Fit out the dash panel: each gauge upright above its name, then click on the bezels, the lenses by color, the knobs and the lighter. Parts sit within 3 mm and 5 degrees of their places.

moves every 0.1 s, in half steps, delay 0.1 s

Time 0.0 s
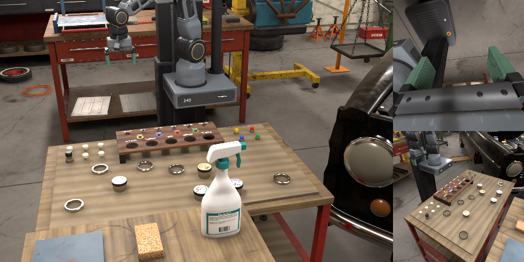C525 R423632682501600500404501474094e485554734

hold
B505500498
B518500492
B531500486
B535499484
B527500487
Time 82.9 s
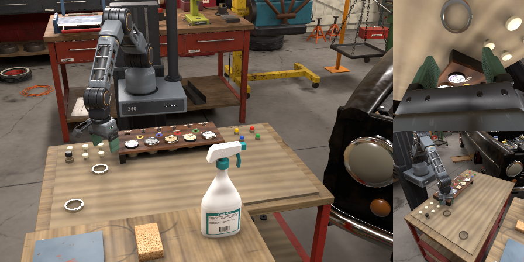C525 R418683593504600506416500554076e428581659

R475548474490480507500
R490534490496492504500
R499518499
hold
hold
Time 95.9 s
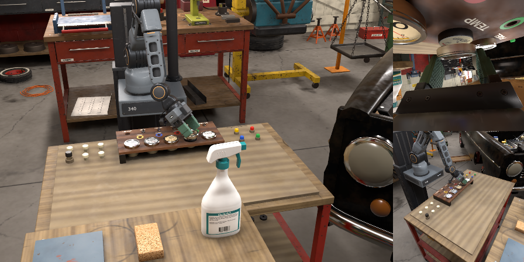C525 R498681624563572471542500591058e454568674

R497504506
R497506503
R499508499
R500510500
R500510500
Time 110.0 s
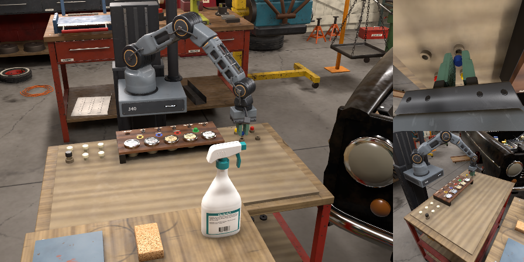C525 R549693645500600500402500478015e493589681

R437434494
R406446490
R387464488
R380480489
R377492489
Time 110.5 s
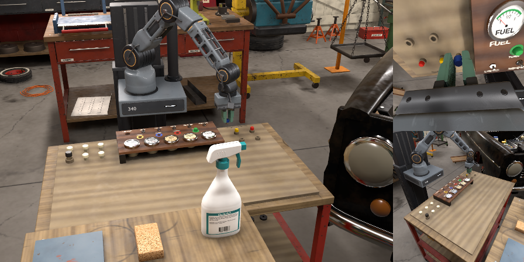C525 R529678642501600500402501478015e478573684

R377498489
R377502489
R377502486
R377504486
R379506488
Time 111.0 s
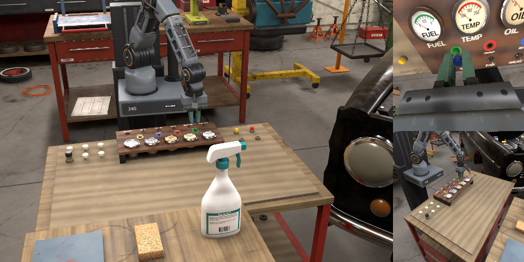C525 R496676639501600500402501479015e461564686

R387510488
R400516490
R421522492
R442528494
R468528495499498501500
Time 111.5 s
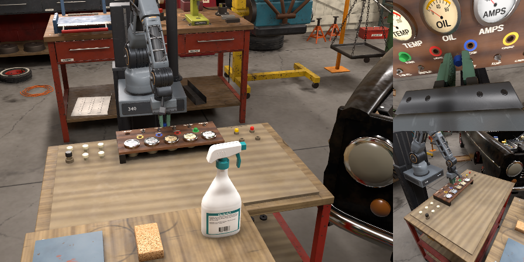C525 R468680636501600500402501479015e450561684

R487520498
R497510500
hold
R499500499
hold
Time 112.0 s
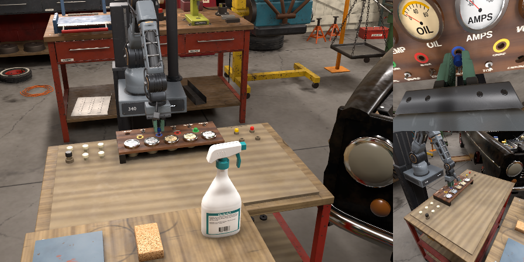C525 R464684635500600500403500478015e449563681

R500500500
R500504500
R501508499501500501500
R500510497
R500510500
R499510501
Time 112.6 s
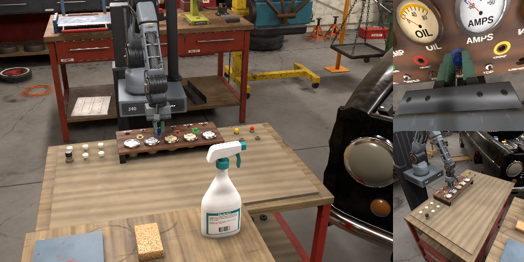C525 R464686635500600500402500478015e450564679

R500512500
R500512500
R500510500
R500510500
R500510500
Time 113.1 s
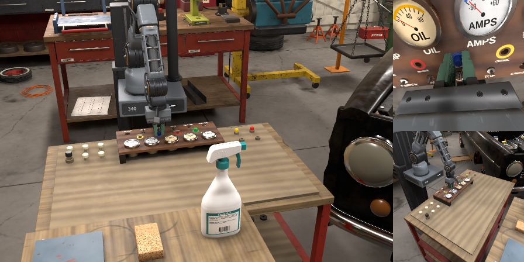C525 R464689635500600500402500478015e450565677

R500508497
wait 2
R499506499500500500515
R499504499500500500509
R499502499
hold
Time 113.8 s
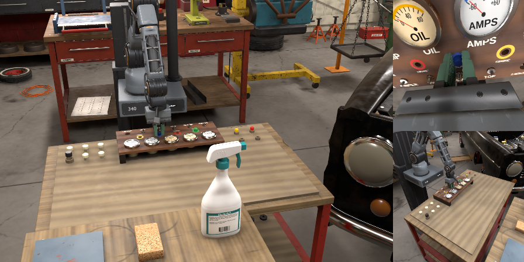C525 R464689635500600501403500478020e450566677

R500500500
hold
hold
hold
R500492500
R500484500
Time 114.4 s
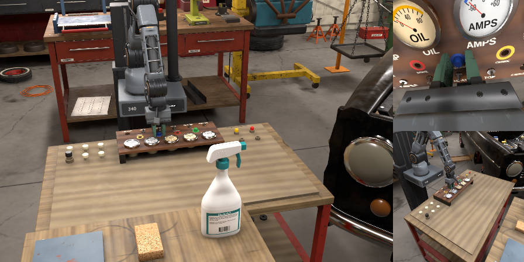C525 R464689635500600501403500478024e450566677

R500478500
R506476503500500500511
R535478511
R569484521
R598490526499500499500
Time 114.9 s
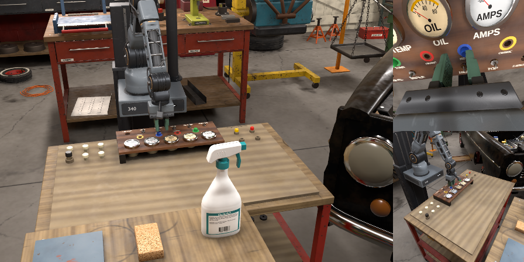C525 R469683637500600500402500478031e451563681

R615496532
R621498535
R623498535
R623500535
R623500535
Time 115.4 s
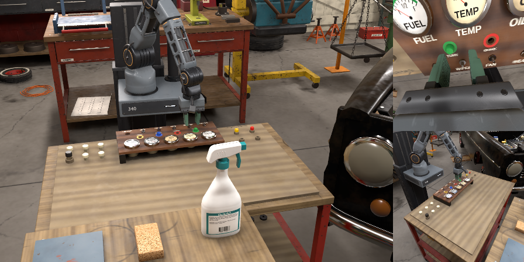C525 R500682646500600499402500478035e464564686

R623500535
R623500535
R625500534
R625502534
R622504534
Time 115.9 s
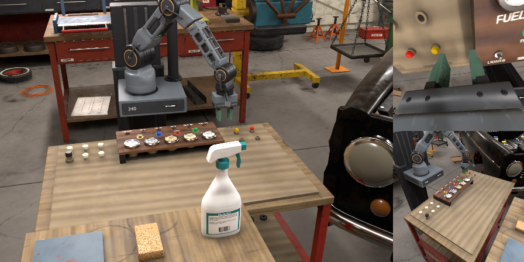C525 R534682656499600500403499478035e480572689

R619510533
R605520530
R586530524
R553530513
R525528506
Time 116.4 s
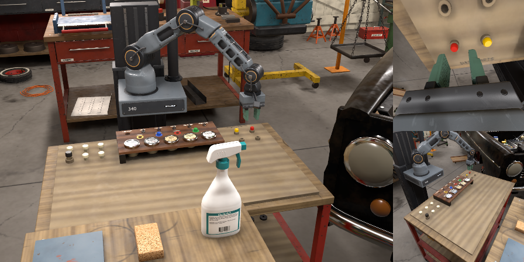C525 R561687665499600500403499478035e496586692

R508516500
hold
hold
R500502500500502500500
R500502500
hold
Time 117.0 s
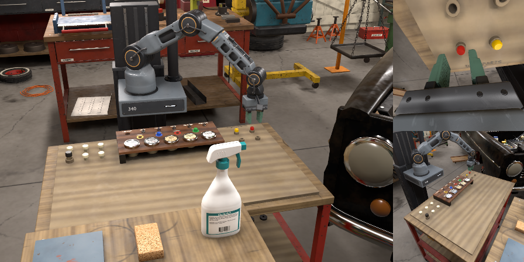C525 R563690665500600500402500478035e499590692

hold
R497504503
R494510505
R494518505
R496524504
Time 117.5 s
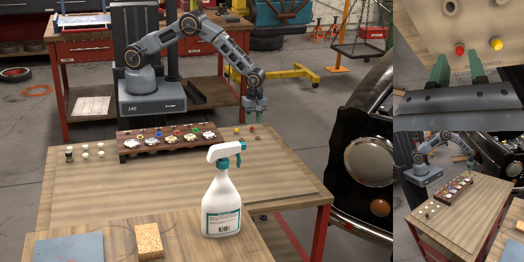C525 R562692666500600500402500479035e499590692

R497528503
R499526501501500499471
R500522500
R500514500
R500506500
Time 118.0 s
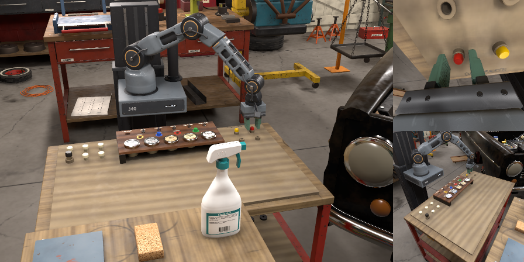C525 R561698666500600500402500479035e501593691

hold
hold
hold
hold
hold
R500490500
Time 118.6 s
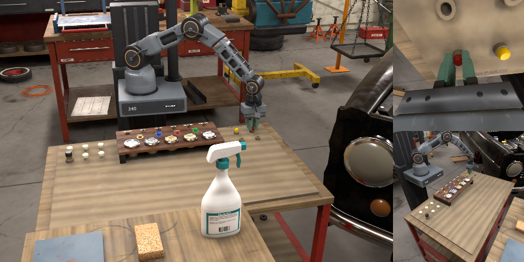C525 R561699666500600500402500479015e501593691

R500480500
R500470500
R497464500
R485452495
R465440489
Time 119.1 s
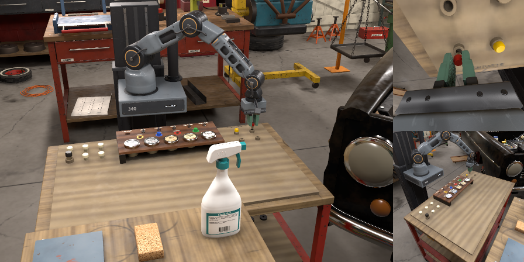C525 R561693666500600500402500479015e499590692

R434444480
R409458470
R394474466
R388486465
R387496464
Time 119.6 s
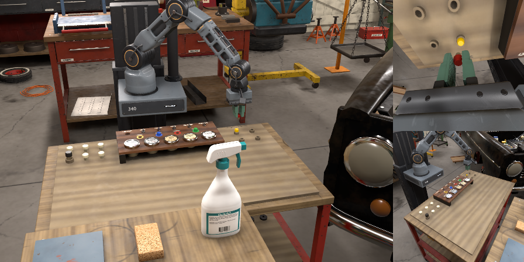C525 R543680660501600500402501478015e485575691

R388500463
R388500463
R387500464
R387502464
R389502464
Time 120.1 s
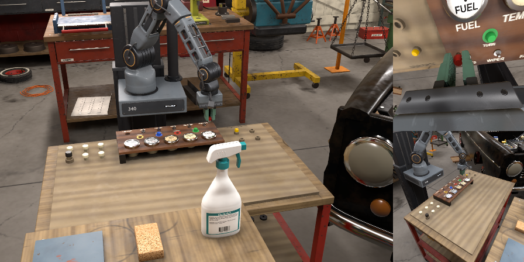C525 R512679649501600501402501479015e469566688

R399502466
R409504470
R429512477498498504500
R448518483
R471520489499500501500
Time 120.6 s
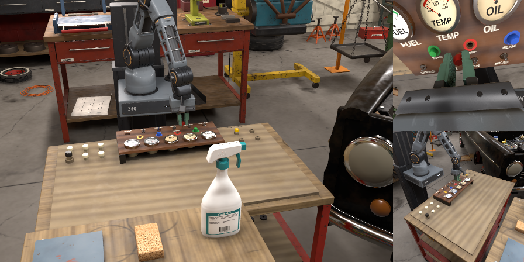C525 R487680641501600500402501478015e458563685

R486518494
hold
hold
R501500499
hold
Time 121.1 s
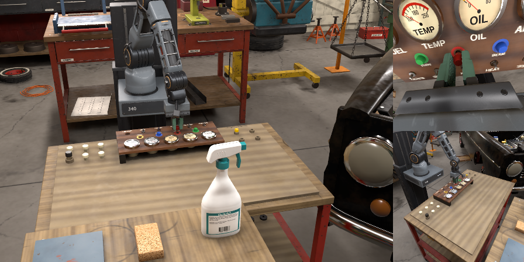C525 R482684640500600500402500478015e458564682

hold
R500504503501500499500
R500508503
R500510503
R500510500
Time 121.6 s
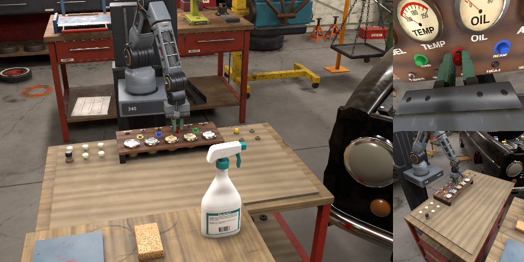C525 R483685640501600500402501478015e458565682

R500510500
R500512500
R500512500
R500510500
R500510500
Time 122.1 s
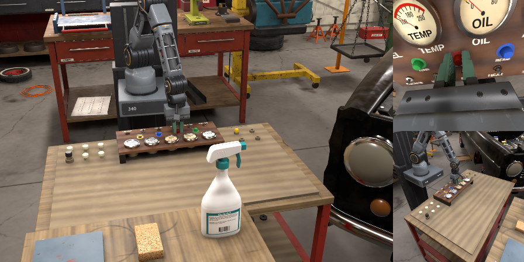C525 R483688640500600500402501478015e459566680

R500510500
hold
hold
R501506499500500500515
R500504500500500500509
hold
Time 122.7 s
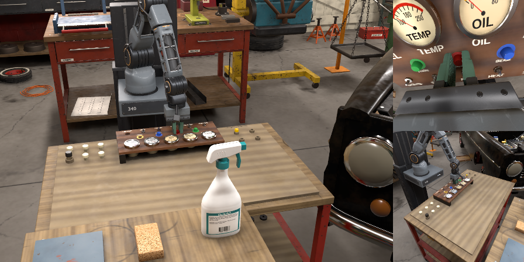C525 R482689640500600500402500478015e459566679

hold
hold
R500496500
R500490500
R500484500
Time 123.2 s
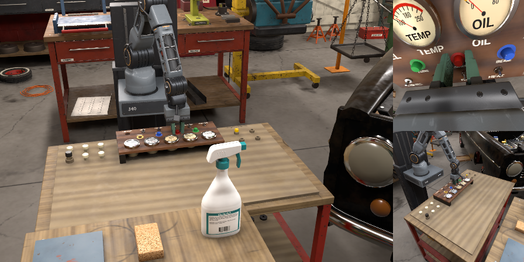C525 R482689640500600500402500478024e459567679

R500480500
R504476502500500500511
R528478509
R559484519
R588490527
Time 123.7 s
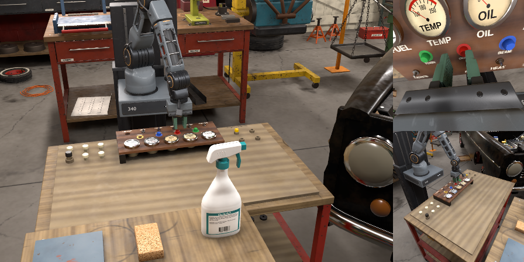C525 R487683641500600500402500478030e459564683

R605494533
R611496536
R611498536
R611500536
R611502536
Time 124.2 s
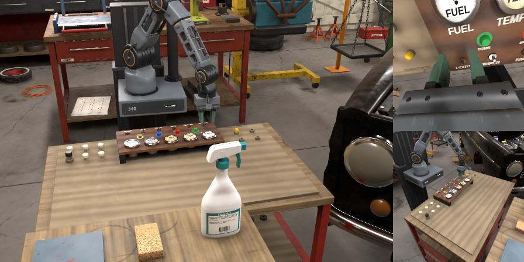C525 R515682651500600500402500478035e471567687

R609506535
R608512533
R591524527
R570532522
R541530514
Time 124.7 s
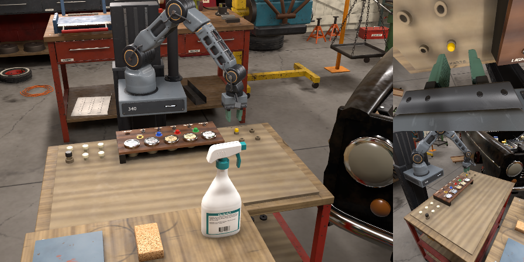C525 R542686660499600500402499478035e486576690

R518524505
R506514500
hold
hold
hold
R494504500
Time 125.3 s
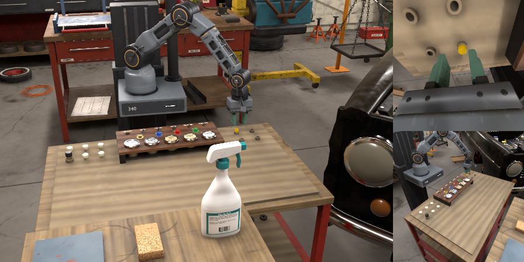C525 R546690661500600500402500478035e491581690

R492510500
R493518501
R493526501
R496528501
R499526501500500500471
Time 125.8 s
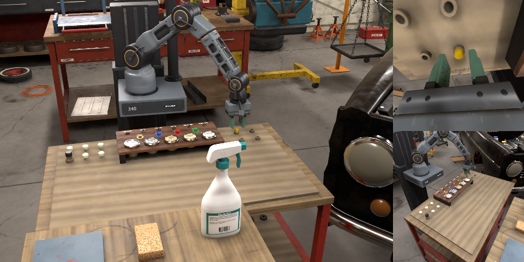C525 R544695662500600500402500478035e492582689

R500520500
R500512500
R500506500
hold
R500500500
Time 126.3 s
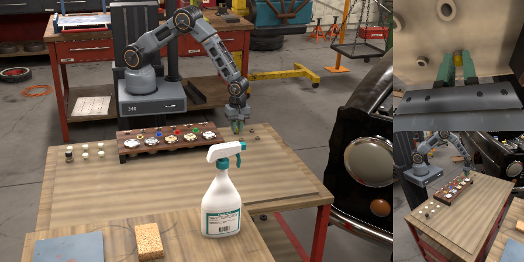C525 R544699662500600500402500478016e494585688

hold
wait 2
R500490500
R500480500
R500470500
R496462498
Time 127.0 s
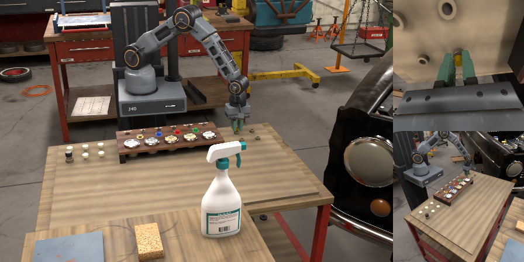C525 R544697662500600500402500478015e493584689

R485446495
R469432491
R434434482
R403448473
R386466467
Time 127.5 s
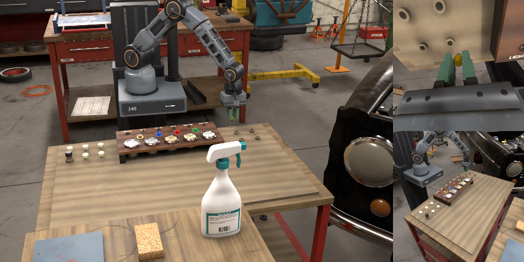C525 R537682659500600500402500478015e483573691

R381482464
R378494464
R377500465
R377502465
R378502464
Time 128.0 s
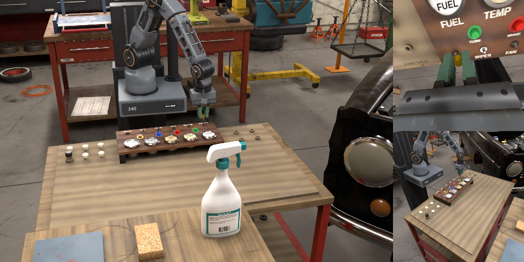C525 R505676650501600500402501478015e465563690

R377502462
R375502464
R378502464
R378504464
R385508465
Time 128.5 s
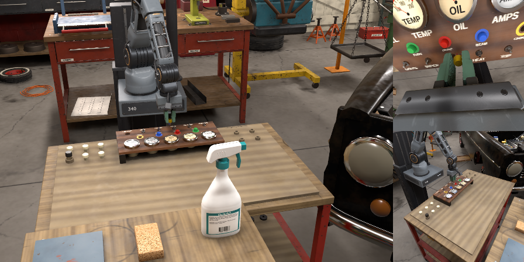C525 R472677639501600501402501478015e450560688

R398514470
R419522475
R440528480
R464528488
R485522495
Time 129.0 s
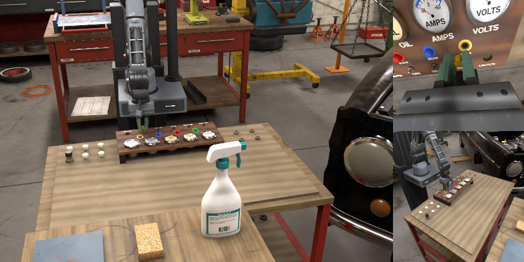C525 R448681632501600500402501478015e441562681

R496512498
hold
hold
hold
R500502500
R500506497499500501500
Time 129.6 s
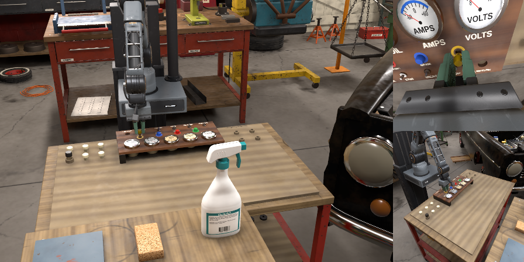C525 R445684631500600500402501478015e441563679

R500510497
R501512499
R500512500
R500510500
R500510500
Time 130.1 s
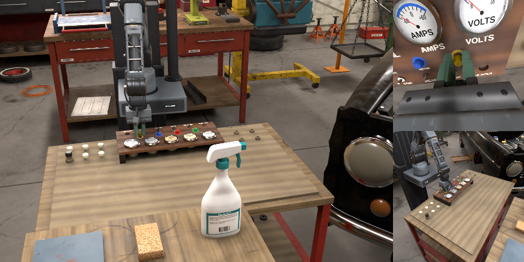C525 R446687631500600500402500478015e441564677

R500510500
R500510500
R500510500
R499510499
hold
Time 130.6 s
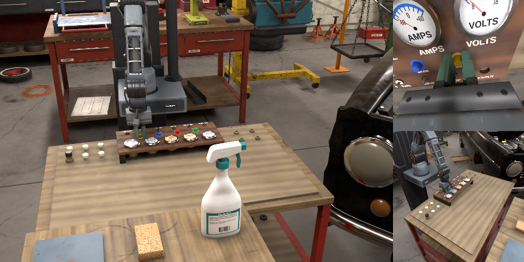C525 R446689631500600500402500478015e441566675

hold
R499506499500500500514
R500504500500500500509
hold
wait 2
R499498499
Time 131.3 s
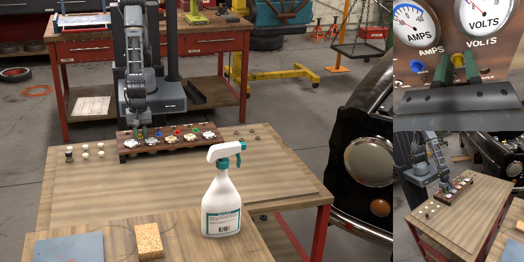C525 R446689631500600500402500478028e441566675

R500490500
R500484500
R499478501
R494476500500500500518
R470478498
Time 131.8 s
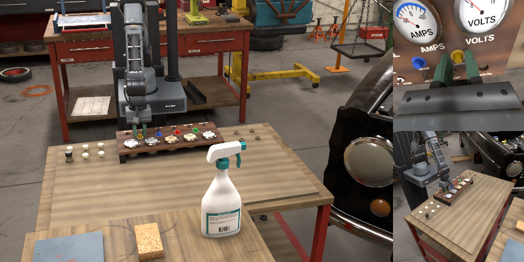C525 R445686631500600500402500478024e441564677

R439484497
R410490494
R394496492501500501500
R390502494
R391508492
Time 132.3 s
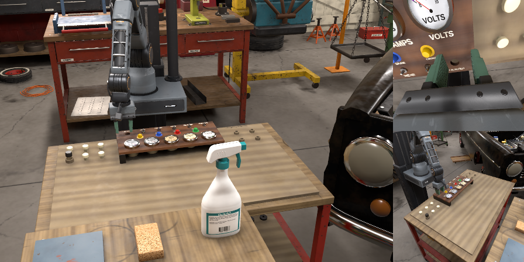C525 R427682630500600500402500478042e433563679

R410522494
R432534495
R461532496
R484526498
R497514500
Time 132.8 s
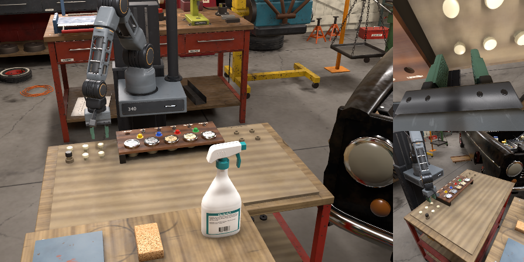C525 R406688628500600500402500478042e422568674

hold
hold
R500512503
R501524504
R501530504
